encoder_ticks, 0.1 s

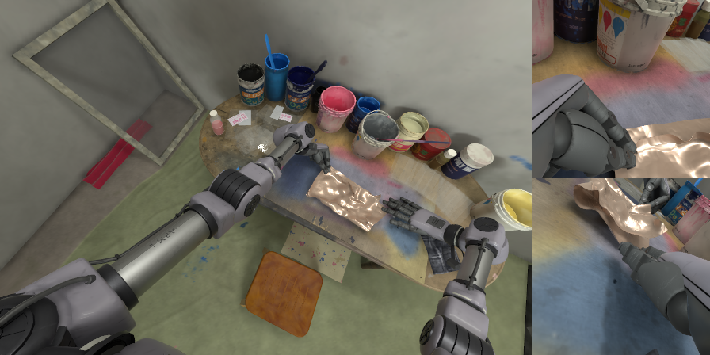R joints 36 22 49 64 -83 -87, 571 -350 476, 7 15 -99, 36 92 16, 30, tips 56 104 75, 30 144 96, 5 154 99, -20 145 98, -45 124 84. L joints 55 -11 21 41 -57 -6, 652 -26 525, -34 -64 -69, -94 29 20, 0, tips 14 -40 126, 21 -49 125, 5 -45 124, -12 -43 56, -28 -40 51. Torso joints 157. Base. Camera 216 25 1248, 39 18 -91, 42 -91 0
2455,2302,2611,2778,1107,1059,30,56,104,75,30,144,96,5,154,99,-20,145,98,-45,124,84,2677,1918,2290,2513,1404,1978,0,14,-40,126,21,-49,125,5,-45,124,-12,-43,56,-28,-40,51,157,0,0,2048

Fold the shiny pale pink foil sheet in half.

2448,2300,2622,2767,1107,1068,27,56,104,75,29,140,100,5,151,103,-20,146,98,-44,124,84,2654,1917,2328,2500,1390,1990,0,18,-65,116,20,-37,120,5,-38,120,-12,-43,56,-28,-40,51,156,0,0,2048
